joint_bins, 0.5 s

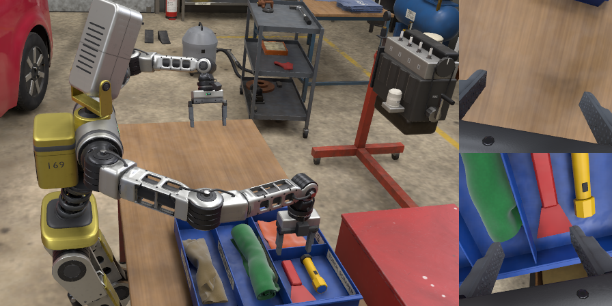R joints 85 43 -85 58 85 -90 -72, 564 -359 161, 0 -1 -100, 100 -5 0, 78. L joints 104 62 -97 92 118 -83 -61, 461 261 261, -1 -41 -91, -100 2 0, 110. Torso joints 435. Base. Camera -9 -1439 1130, 27 83 -49, 96 -27 7

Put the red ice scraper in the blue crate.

156 153 130 180 128 91 153 255 128 128 128 128 128 128 128 255 127 128 128 128
